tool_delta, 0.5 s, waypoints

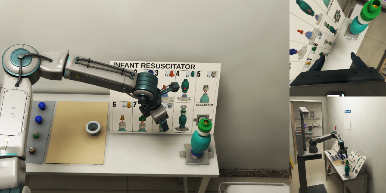R 84 991 710, 25 95 17, 48 3 -88, 85. Camera 1188, 3 77 63, 100 -4 0

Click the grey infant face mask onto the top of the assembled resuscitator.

R339387539506533486500
